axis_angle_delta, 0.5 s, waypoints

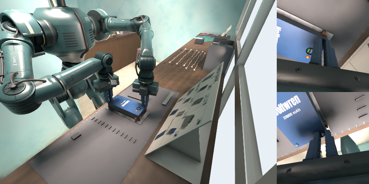R 348 -76 62, 0 0 -100, -22 -98 0, 11. L 518 -9 60, 0 0 -100, 97 23 0, 6. Base. Camera 754 -465 462, -43 72 -54, 85 52 2

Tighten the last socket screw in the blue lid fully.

right position: 2.9 -6.3 2.8; rotation: 0.12 -0.50 0.86 0.1; gripper: 2.9
left position: 0.0 0.0 0.1; rotation: 0.00 0.00 -1.00 55.5; gripper: 0.0
base: 0.0 0.0 0.0
